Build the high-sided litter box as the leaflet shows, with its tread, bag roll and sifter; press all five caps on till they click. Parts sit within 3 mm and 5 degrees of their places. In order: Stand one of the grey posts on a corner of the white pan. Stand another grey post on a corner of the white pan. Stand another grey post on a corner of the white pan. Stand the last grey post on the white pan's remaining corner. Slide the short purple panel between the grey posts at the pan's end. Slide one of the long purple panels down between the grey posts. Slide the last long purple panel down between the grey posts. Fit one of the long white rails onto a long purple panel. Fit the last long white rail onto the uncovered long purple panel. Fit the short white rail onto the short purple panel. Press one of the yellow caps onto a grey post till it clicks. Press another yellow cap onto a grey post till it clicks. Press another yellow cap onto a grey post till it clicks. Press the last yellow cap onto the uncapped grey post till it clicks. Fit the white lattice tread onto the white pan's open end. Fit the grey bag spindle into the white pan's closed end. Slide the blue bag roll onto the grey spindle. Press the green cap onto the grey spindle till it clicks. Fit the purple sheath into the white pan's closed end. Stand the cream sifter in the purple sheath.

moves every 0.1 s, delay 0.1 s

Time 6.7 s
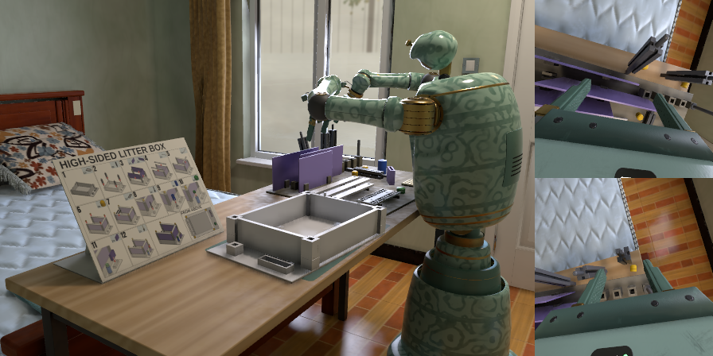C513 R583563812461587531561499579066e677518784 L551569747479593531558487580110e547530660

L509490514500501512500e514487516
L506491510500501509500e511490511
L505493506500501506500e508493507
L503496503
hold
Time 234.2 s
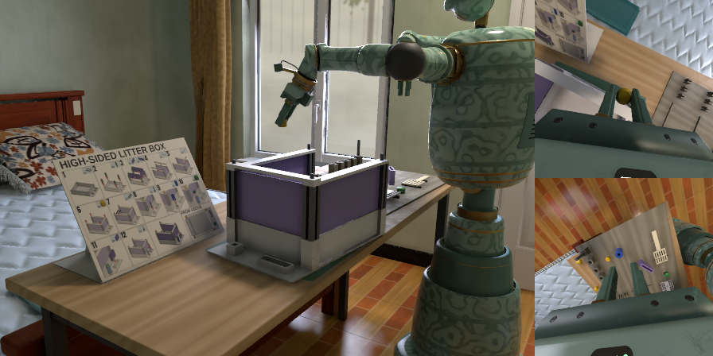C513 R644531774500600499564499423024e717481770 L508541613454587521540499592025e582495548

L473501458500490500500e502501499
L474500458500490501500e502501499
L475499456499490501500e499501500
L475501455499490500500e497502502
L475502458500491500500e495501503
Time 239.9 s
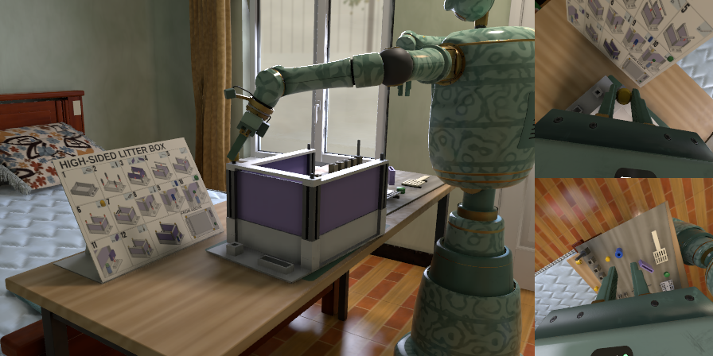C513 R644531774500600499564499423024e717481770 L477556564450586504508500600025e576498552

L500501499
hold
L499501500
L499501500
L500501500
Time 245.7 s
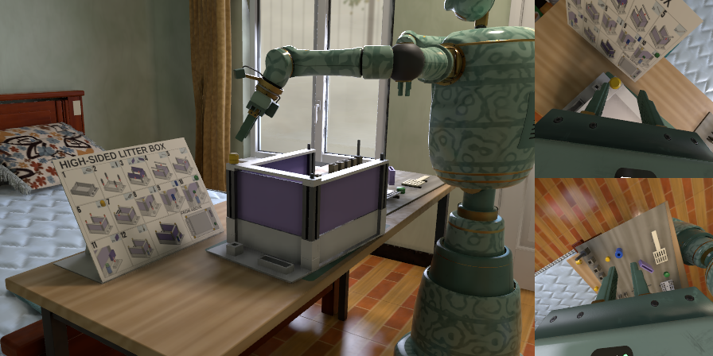C513 R644531774500600499564499423024e717481770 L484543570450586507513500599050e582496548

L518497548500511500500e500498500
L518497549500511499500e497499502
L517495550500512499500e493500504
L518496551501512499500e492499505
L519497550501511500500e490499506
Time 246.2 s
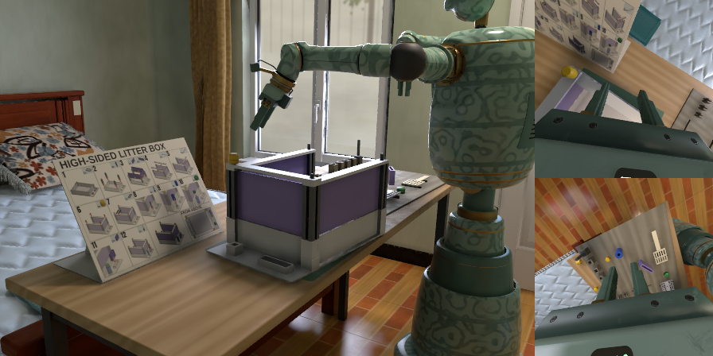C513 R644531774500600499564499423024e717481770 L494540595452587516533501595050e582495548

L519497549500511500500e489500507
L519496548500511500500e487499509
L520500548500511499500e485501510
L522501549500511499500e483501512
L525504546501510500500
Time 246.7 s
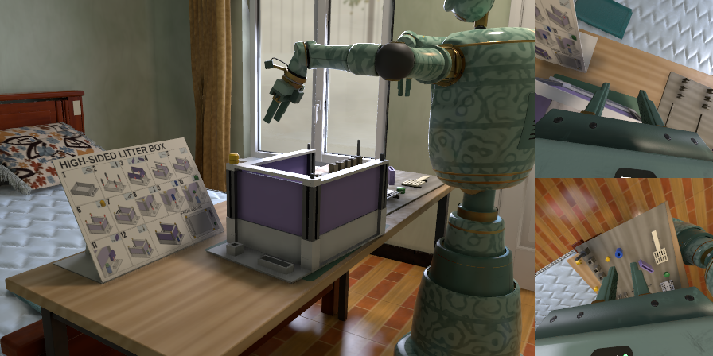C513 R644531774500600499564499423024e717481770 L503539619456587524549501587050e575495553

L526506542501510500500
L526507542500509499500
L525508542500509499500
L526510542500509500500
L528511540500509500500
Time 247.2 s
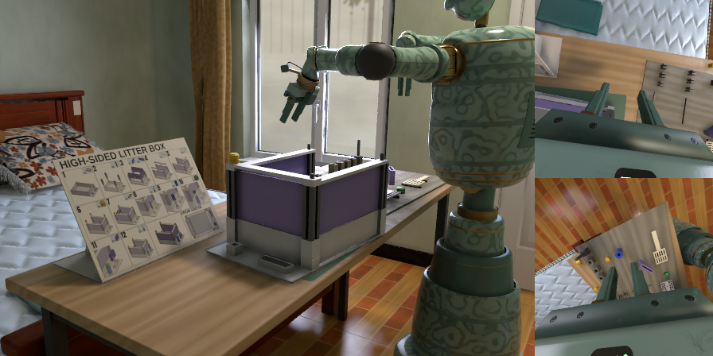C513 R644531774500600499564499423024e717481770 L518542646463587533566500575050e566495561

L529511539501509500500
L528510539501509500500
L529508540500509500500
L529506541500509500500
L529507543500509500500
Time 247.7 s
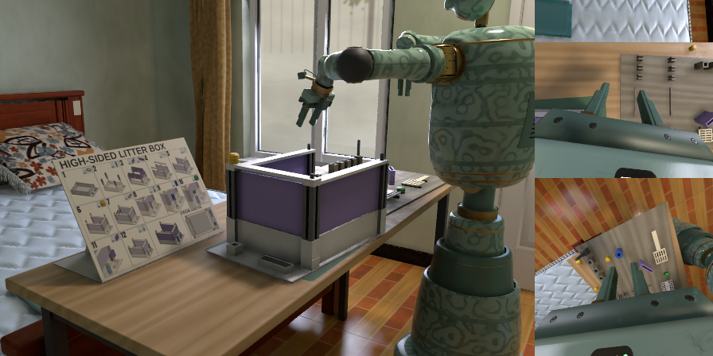C513 R644531774500600499564499423024e717481770 L534548668468587539578500563050e555498575

L528508543500509500500
L527509542501509500500e485505541
L527511540501509500500
L527515539500509500500
L527519538500508500500
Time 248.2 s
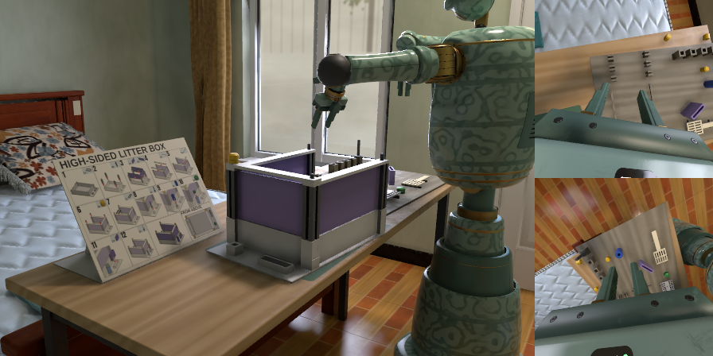C513 R644531774500600499564499423024e717481770 L549553692475587544587500549050e546502598

L527520535500507500500
L528520533500507500500
L529521534501508500500
L529522536501508500500
L529521536500508499500e508514541
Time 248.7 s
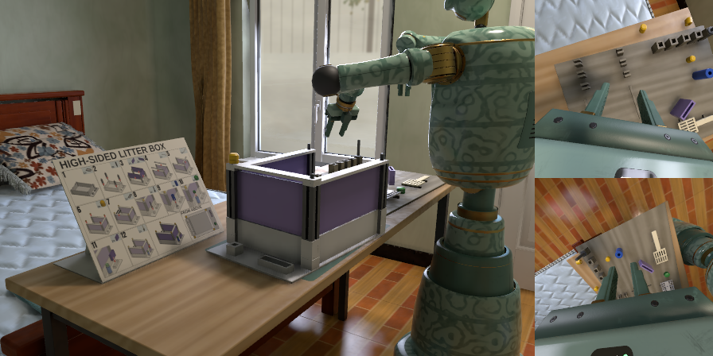C513 R644531774500600499564499423024e717481770 L563563710481587546593501537050e545510621

L529520535500507500500e510512539
L529520533501507500500e513514537
L530520533501508500500
L530520534501508500500
L530519534500507500500
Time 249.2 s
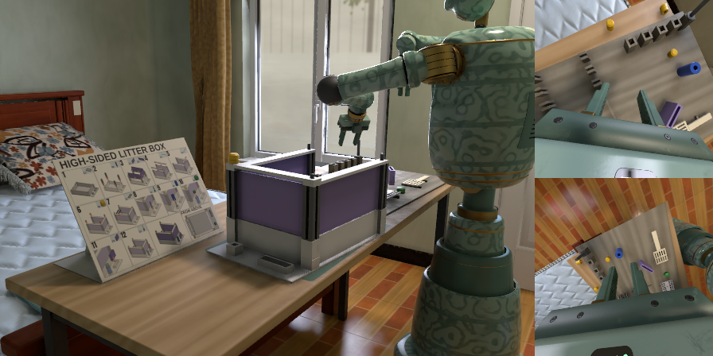C513 R644531774500600499564499423024e717481770 L581576731489587548598500522050e552518643

L527517531500507500500
L523516528501506500500
L518513522501505500500
L513509516
L506505508500501500500
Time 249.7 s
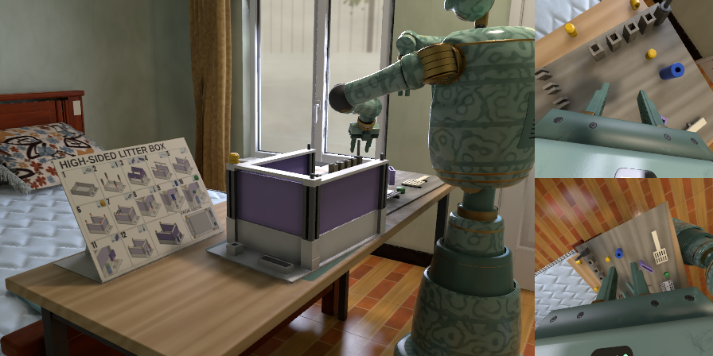C513 R644531774500600499564499423024e717481770 L595585747495587549599500511050e563525659

L501501502
hold
hold
B500499500
B502491500
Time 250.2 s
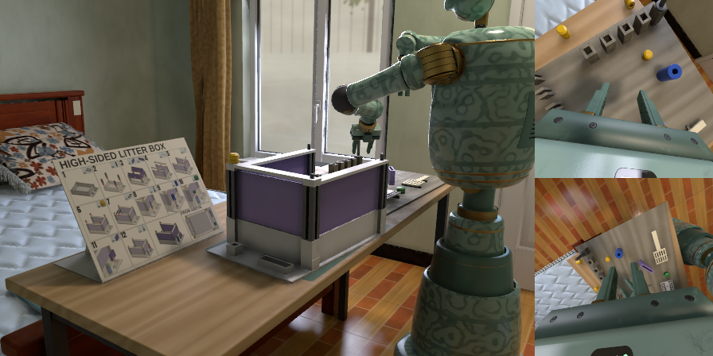C513 R644531774500600499564499423024e717481770 L597587750496587549600500509050e565526661

B506477500
B509465500
B510459500
B509462500
B506474500
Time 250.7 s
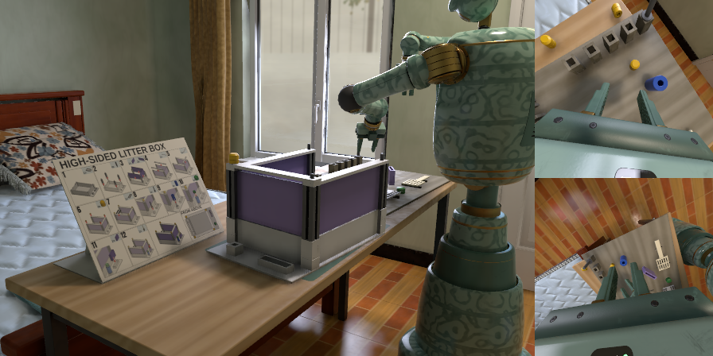C513 R653531786500600499564499423024e725481781 L606587762496587549600500509050e573526672

hold
hold
hold
hold
hold
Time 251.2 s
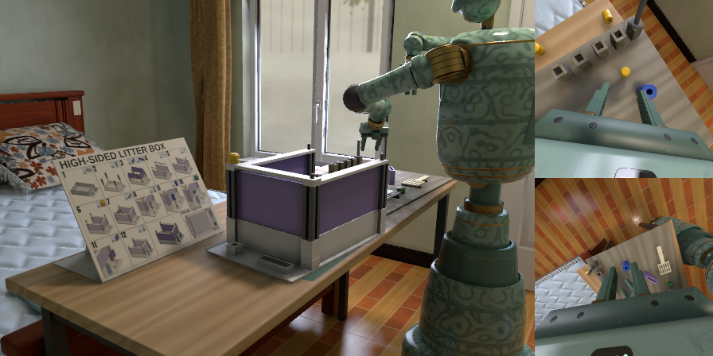C513 R656531790500600499564499423024e729481787 L609587766496587549600500509050e577526678

hold
hold
L500505503500500500503
L500512509500500500497
L499518512
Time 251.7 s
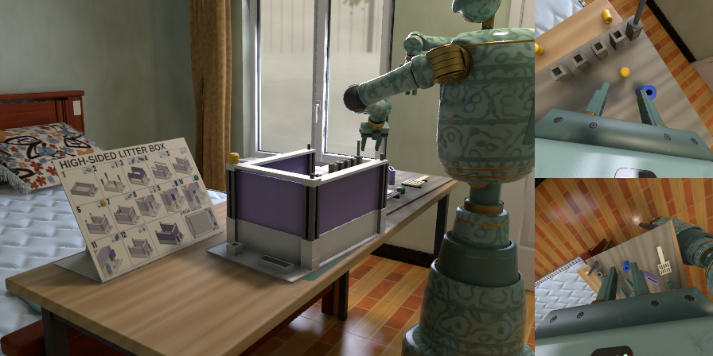C513 R657531791500600499564499423024e729481787 L610587767496587549600500509050e578526678

L499521514
L498522514501500500500
L499522513501500500495
L500523513
L500524513
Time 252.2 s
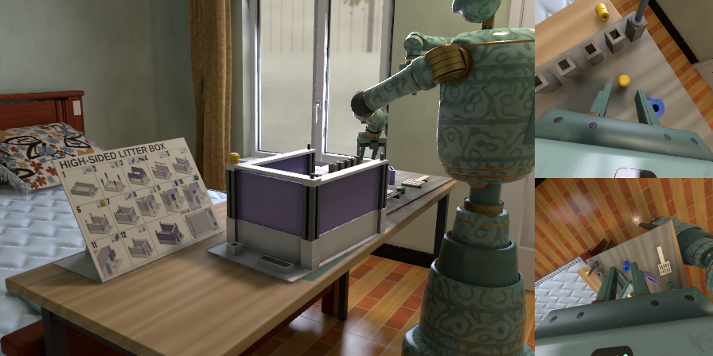C513 R657531791500600499564499423024e729481787 L609600775496587549600500509042e586532683

L499522513
L499519511
L499515509501500500500
L499510506
L499505503
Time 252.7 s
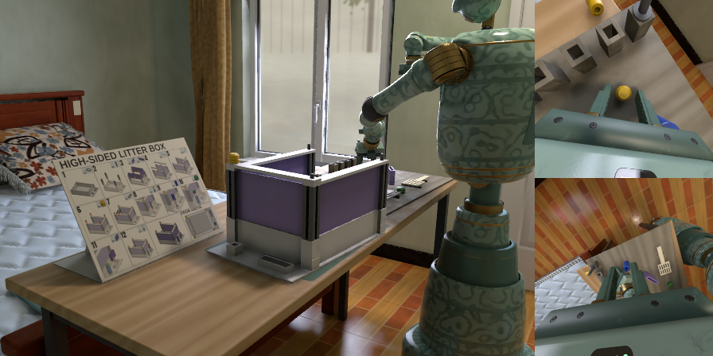C513 R657531791500600499564499423024e729481787 L609611782496587550600500508042e597536689

hold
hold
hold
L500500500500500500460
L500500500500500500460
L500499500500500500463
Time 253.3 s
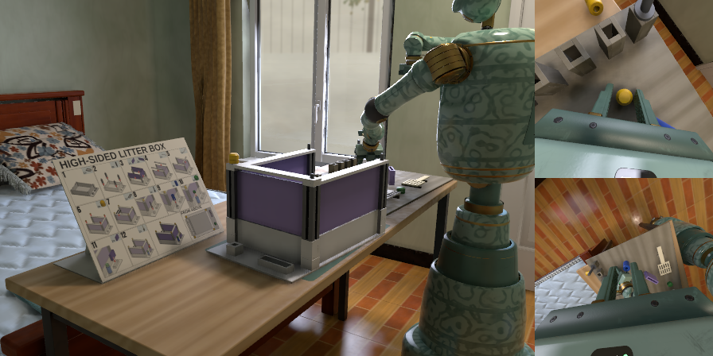C513 R657531791500600499564499423024e729481787 L608613783496587550600500508038e599537689

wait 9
L501500499
hold
hold
L500499500
hold
L501497500
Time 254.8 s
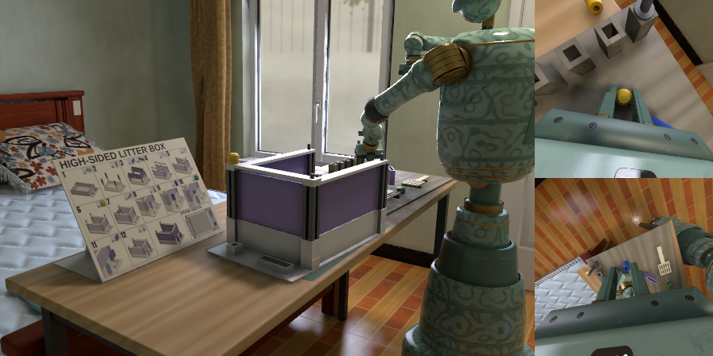C513 R657531791500600499564499423024e729481787 L608613783496587550600500508025e599537689

L501488499
L500477497
L500466495e477483495
L500458492
L496458486499498500500
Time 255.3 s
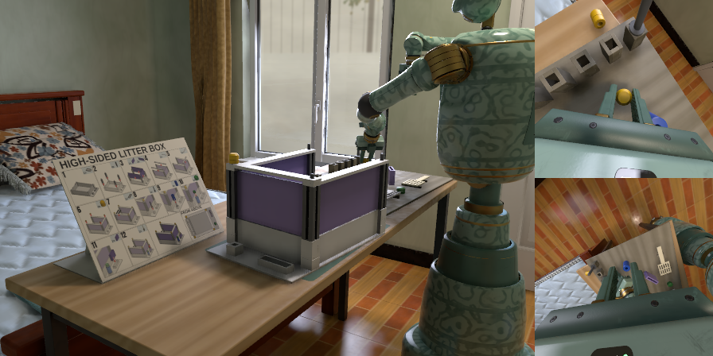C513 R657531791500600499564499423024e729481787 L609601781496586550600500509025e592533688

L489463480500495500500
L481470472500492500500
L475475466499490499500
L473479464499490499500
L474481462499489500500e475486470
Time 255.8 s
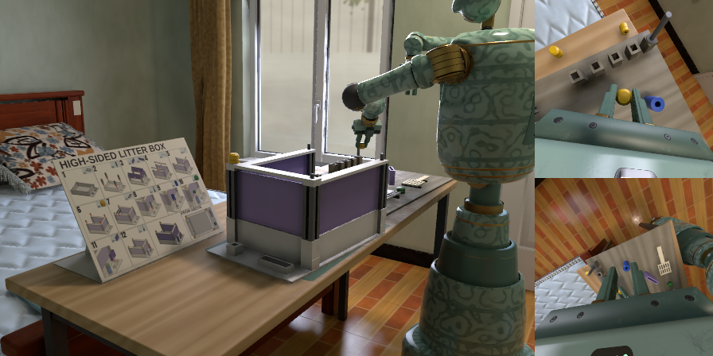C513 R657531791500600499564499423024e729481787 L599583767489586550598500521025e576525677

L472480462499488500500e476484469
L470479462499489500500e478485467
L470481462499489500500e481487466
L471483464500489500500e485487467
L473483464500489500500
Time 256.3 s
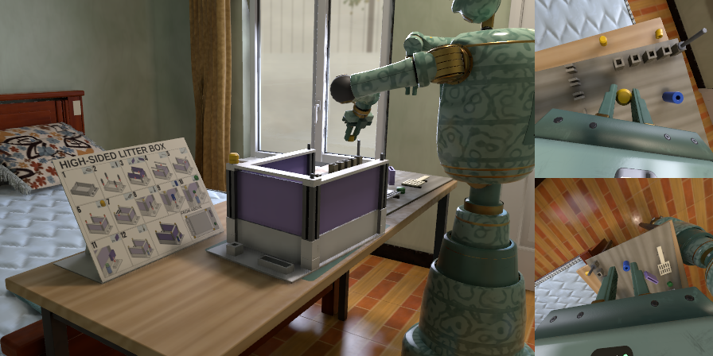C513 R657531791500600499564499423024e729481787 L583572747479586546591500541025e564517659

L473481462499488500500
L473481462499488500500
L474482462499489500500
L474482461499489500500
L475482459500488500500
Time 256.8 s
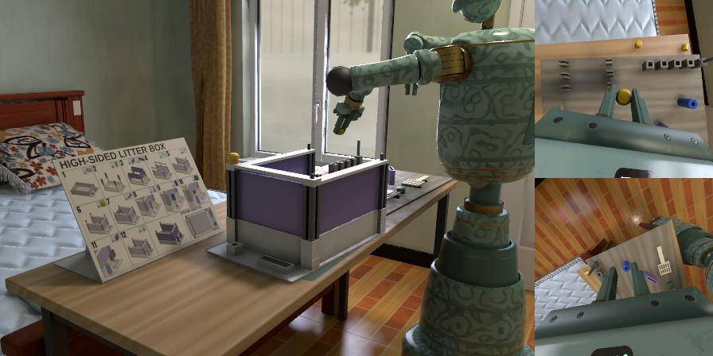C513 R657531791500600499564499423024e729481787 L569562727470586541581500559025e558510640

L475484458500488500500
L475487457499489500500
L477491455499489500500
L480493455499489500500
L480492455499489500500
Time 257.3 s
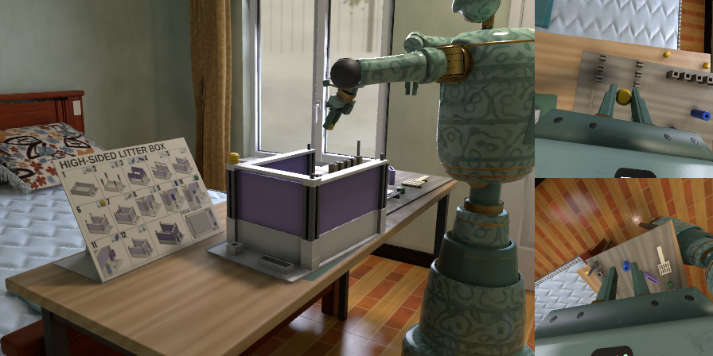C513 R657531791500600499564499423024e729481787 L556555703462586534566500575025e558504617

L478490454500489499500
L478491454500489499500
L479492454499489500500
L480492454499490501500
L482491456500490500500
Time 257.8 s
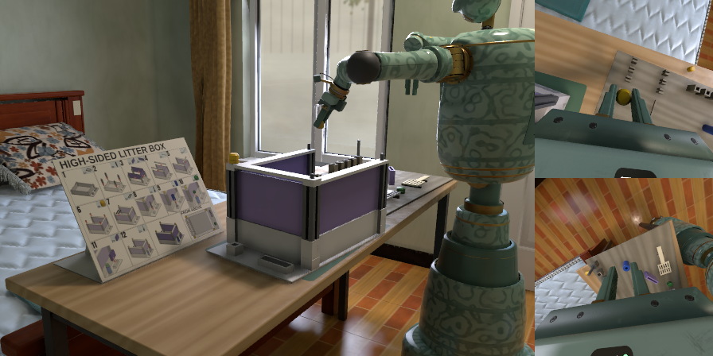C513 R657531791500600499564499423024e729481787 L545551681457586526551500586025e566499595

L489494472
L497498491499498500500
hold
L500500501
hold
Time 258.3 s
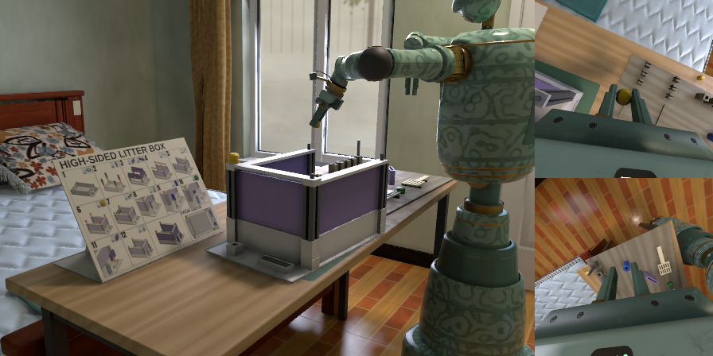C513 R657531791500600499564499423024e729481787 L540548669455587521543500590025e572497585

hold
L492496481501495500500
L482493462500491500500
L479491454500490500500e524497474
L479490455500489500500
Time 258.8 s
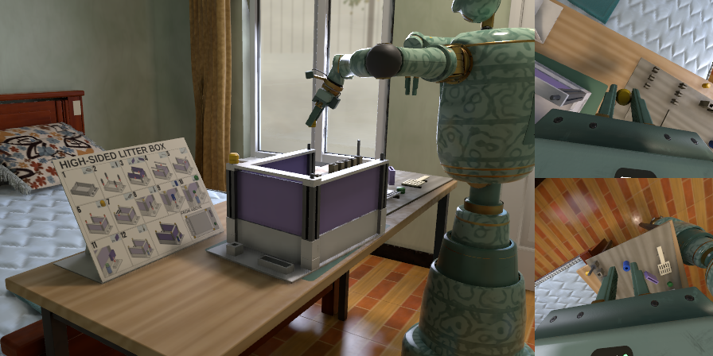C513 R657531791500600499564499423024e729481787 L535547659453587518535500594025e576495580

L479490455500489500500
L479490455499489500500
L479491457500489501500e517499487
L479492457500489501500e515501489
L482493456500489500500e515499490
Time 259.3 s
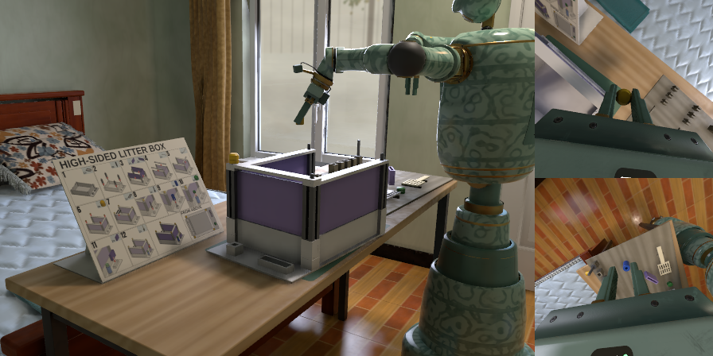C513 R657531791500600499564499423024e729481787 L523541634450586508515499599025e588494569

L488495453500489500500e518499489
L496498449499488500500e524499486
L503500447499488500500e527498486
L504501448500488500500e527499487
L503501450500487500500e524499489
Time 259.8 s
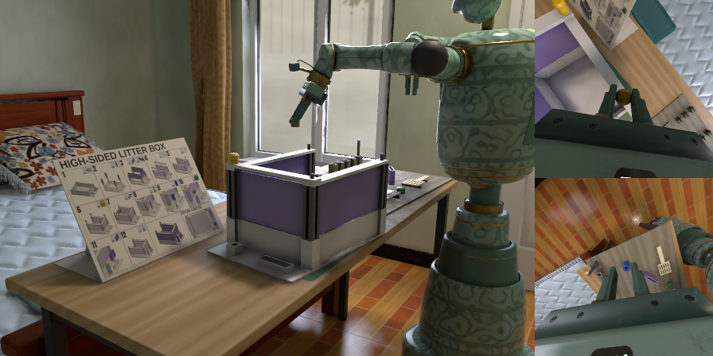C513 R657531791500600499564499423024e729482787 L519540607450587497493500600025e600493562

L503501450500487500500e522499491
L504501448499487500500e521500492
L504500449499488500500e519501494
L504499448500488500500e517500495
L504500448500487500500e514501496
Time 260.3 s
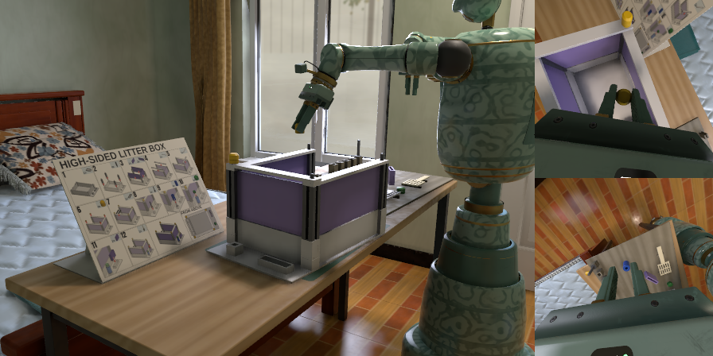C513 R657531791500600499564499423024e729481787 L521541579452587485470500595025e612493557

L504501447499487500500e512501497
L505501449499488500500e509502498
L505500452500487500500e507501499
L505501452500487500500e504501499
L505501452499488501500e502502499
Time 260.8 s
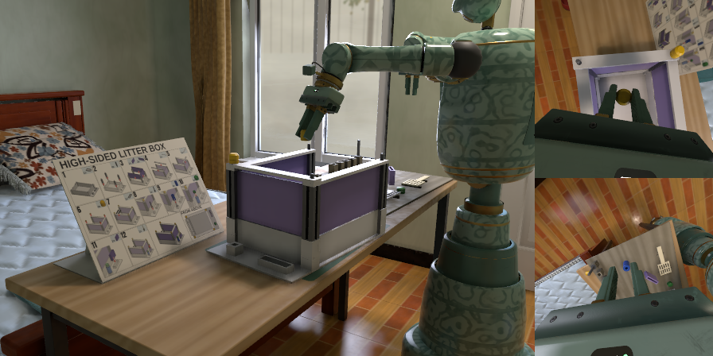C513 R657531791500600499564499423024e729481787 L523542551458587475448499585025e618494556

L504505453499490501500e500504500
L503510456499493500500e496508501
L500516464499496500500
L499520471
L499518479
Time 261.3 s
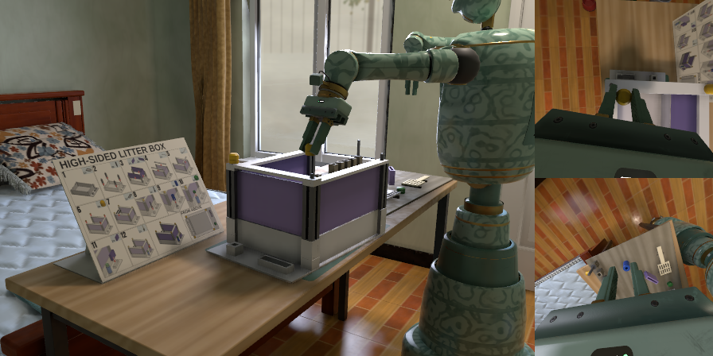C513 R657531791500600499564499423024e729481787 L524547527462587468436500577025e617498556

L499513487500500500500
L499506494
L499501499
hold
hold
hold
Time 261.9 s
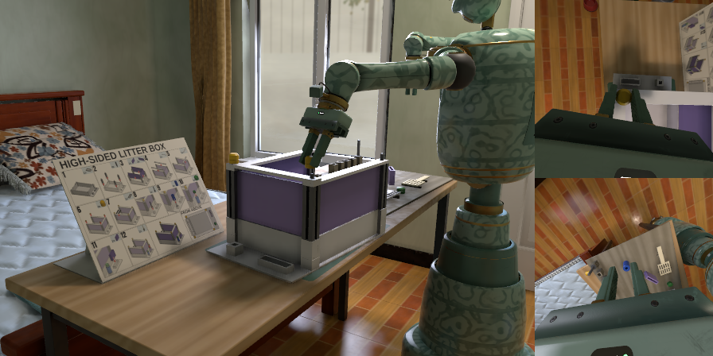C513 R657531791500600499564499423024e729481787 L523552522461587468436500577025e615501557

hold
L500500501
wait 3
L501500499
L501501499
L502503499
L502504499
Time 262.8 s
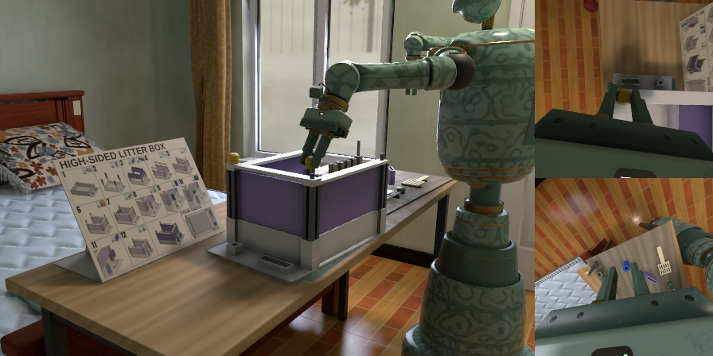C513 R657531791500600499564499423024e729481787 L523553522461587468436500577025e615501557

L502503499
L502502499
hold
L501500500
hold
L500500500
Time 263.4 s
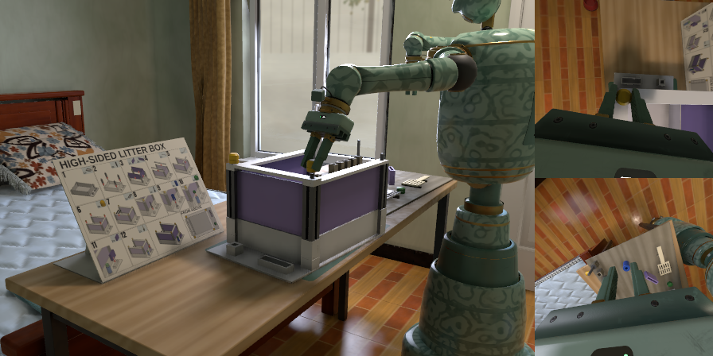C513 R657531791500600499564499423024e729481787 L524554522461587468436500577025e616502556

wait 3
L500500500
L500501500
L501502500
L501502500
L500502500
L500502500
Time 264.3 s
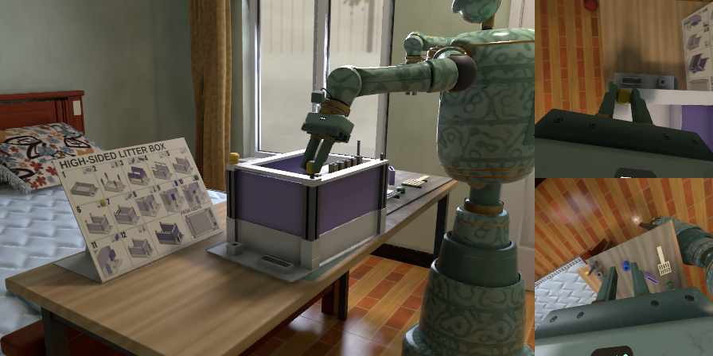C513 R657531791500600499564499423024e729481787 L524555522461587468436500577025e616502556

L500502500
L501502500
L500502500
hold
L500502500
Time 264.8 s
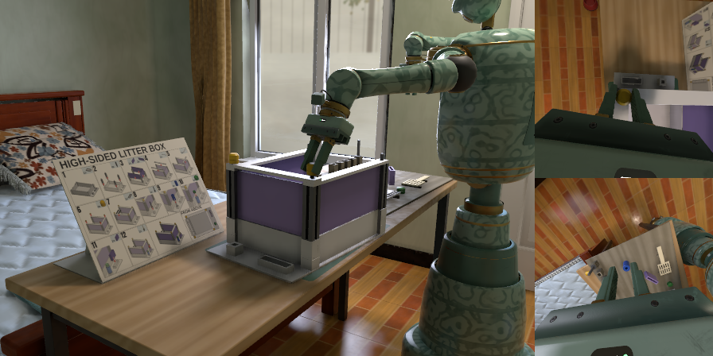C513 R657531791500600499564499423024e729481787 L524556522461586468436500577025e615502557

L500503499
L500504499
hold
L499502500
L500501501
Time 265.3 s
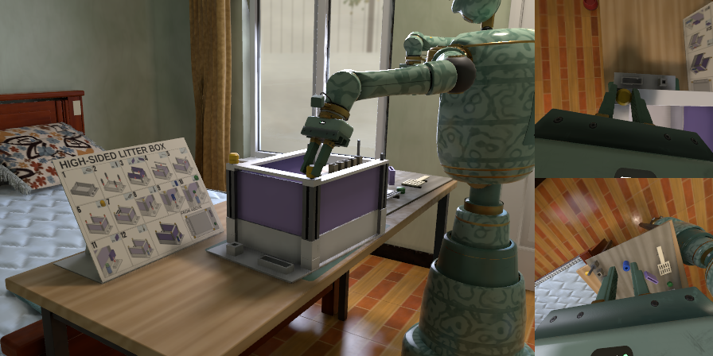C513 R657531791500600499564499423024e729481787 L524557522462587468436500577025e615503557

L501502500
L501503499
L500503499
L500503499
L500504500
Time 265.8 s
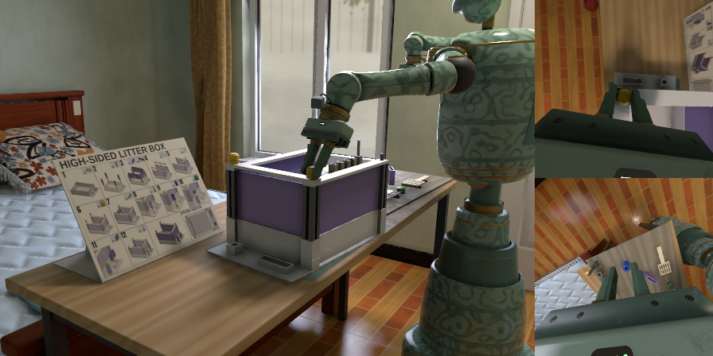C513 R657531791500600499564499423024e729481787 L524558522461586468436500577025e615503557

L500505500
L500506500
L499507499
L499508499
hold
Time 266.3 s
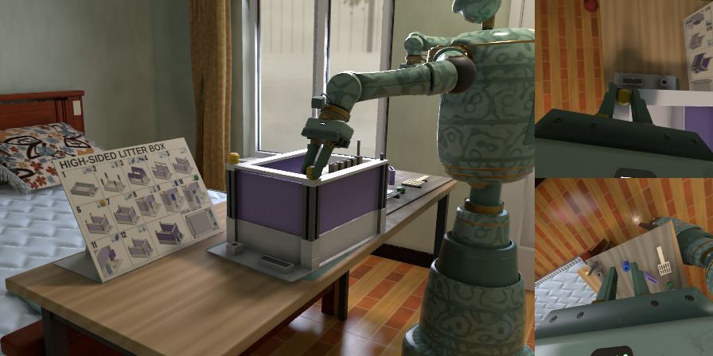C513 R657531791500600499564499423024e729481787 L524558522461586468436500577025e615503557

hold
L499509498
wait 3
L499507499
L499506499
L500505500
L500504501
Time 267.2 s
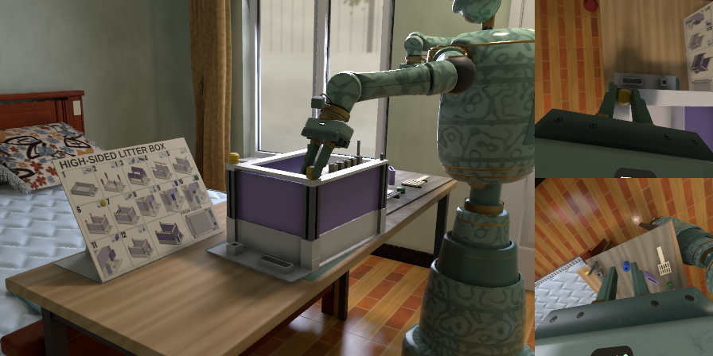C513 R657531791500600499564499423024e729481787 L524558522461586468436500577025e615503557

L500502501
hold
L500500501
L500499501
hold
hold
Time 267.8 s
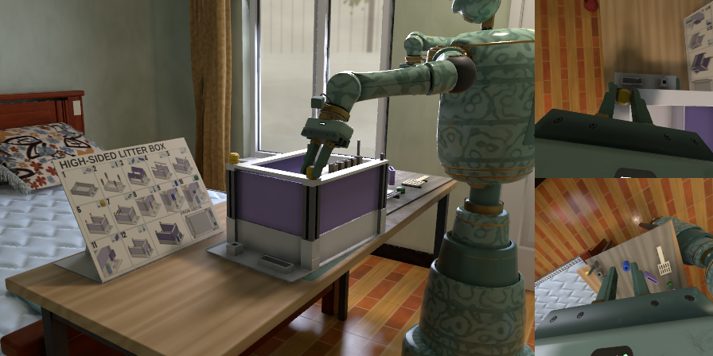C513 R657531791500600499564499423024e729481787 L524558522461586468436501577025e615503557

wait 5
L500499501501500500525
hold
L501499500
Le502504500
hold
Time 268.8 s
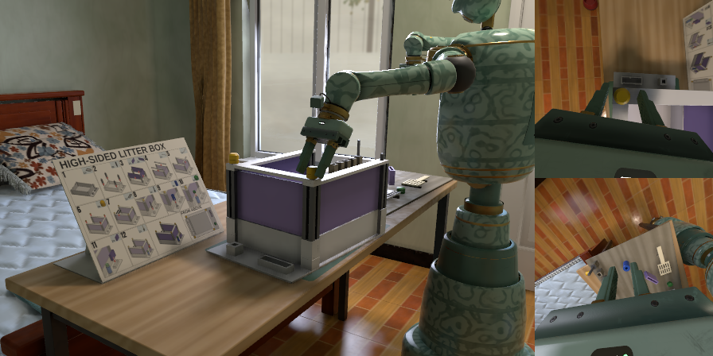C513 R657531791500600499564499423024e729481787 L524558522462587468436500577050e615502557

hold
hold
hold
hold
hold
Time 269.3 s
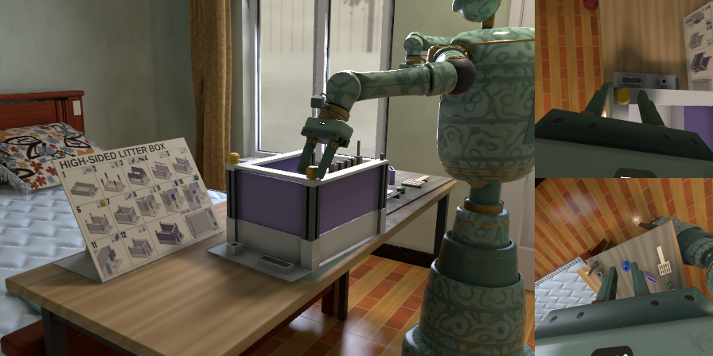C513 R657531791500600499564499423024e729481787 L524558522462587468436500577050e615503557

L503489503
L507477507
L510468512500501500500
L510465519500503498506
L509471530501506496500e509484499
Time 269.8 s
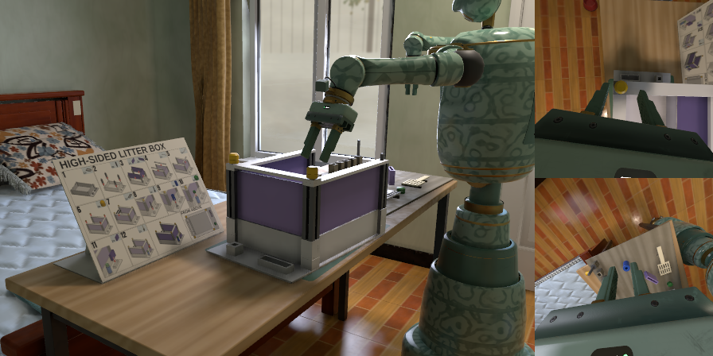C513 R657531791500600499564499423024e729481787 L527547526461587469437500578050e619499555

L508481540502509494511e507487500
L508487546502510493500e503486500
L508489549502511493506e501484500
L508490548503512493500e498485502
L508491548503512492504e495486503
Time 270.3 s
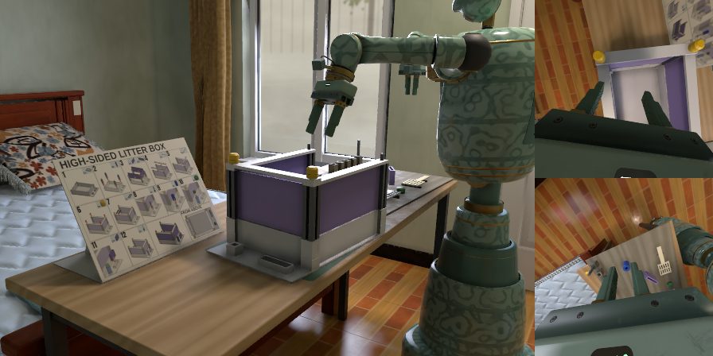C513 R657531791500600499564499423024e729481787 L532538549466591477452504588067e623490555

L507493550502512492500e491487503
L505495550502511493503e488487504
L505497550502509494500e485489505
L504499551502508494503e482491505
L505500551502508494500e480492506
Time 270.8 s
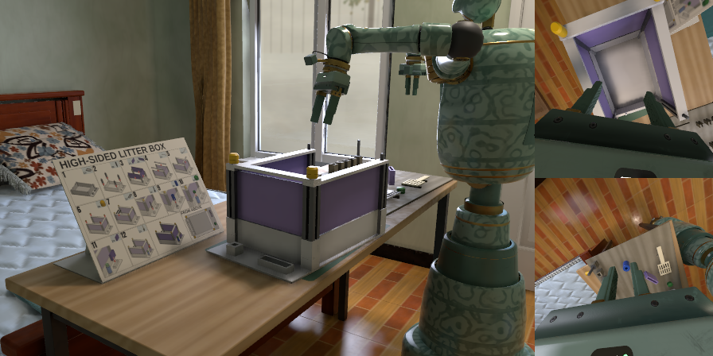C513 R657531791500600499564499423024e729481787 L535535576474596486471507595077e618483557

L505501551502508495503
L505503551502508495500
L506504551502508495503
L508502549502508495500e474501511
L508501549502508495503
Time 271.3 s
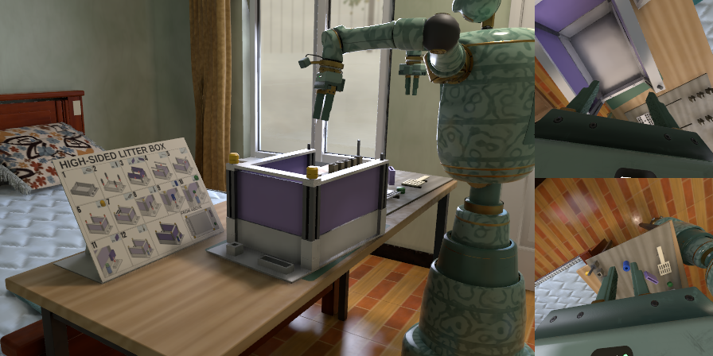C513 R657531791500600499564499423024e729481787 L539536604482598491486506599083e605479562

L506501549502508495500
L504501551502508495500
L505500550502508495500e465512521
L507500550502508495505e464518523
L507500550502507495500
